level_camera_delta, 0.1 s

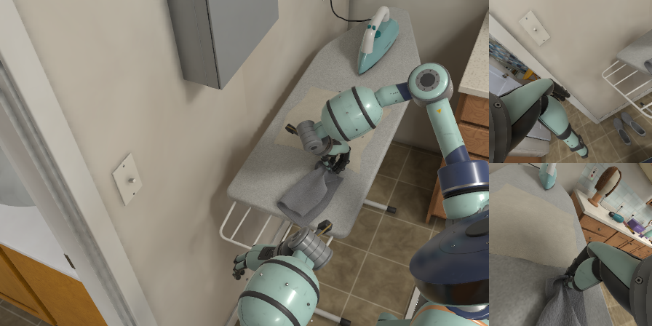R 157 1192 1060, -3 100 -1, 82 3 56, 0, tips 15 39 125, 21 51 126, 4 48 125, -13 47 122. L -35 1035 608, 0 100 0, 89 0 -46, 96, tips 15 12 123, 21 -106 124, 4 -106 125, -13 -107 122. Camera 2097, -6 74 67, 100 8 0

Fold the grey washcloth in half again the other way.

R500498501501481500500t504535483i498478489m501491495r500500500 L500500500
